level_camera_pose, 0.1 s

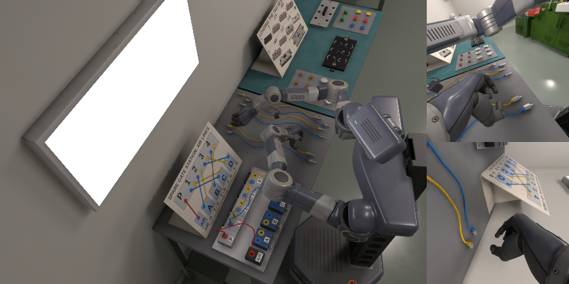R -58 1543 1144, -70 63 34, -48 -6 -88, 9, tips 15 29 124, 15 63 125, 6 44 74, -10 40 66, -21 39 60. L 244 1552 993, 38 91 -16, -47 4 -88, 8, tips 18 -30 106, 18 -64 107, 7 -43 75, -10 -40 66, -21 -39 59. Base. Camera 1633, -9 83 55, 99 11 0
R486886536430563534452494412009t500500500i500500500m500500500r500500500l500500500 L561888498538591484453504412008t500500500i500500500m500500500r500500500l500500500 B500500500

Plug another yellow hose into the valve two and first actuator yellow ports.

R483892541427559535455498411009 L562896500541589480454501411009m500500499
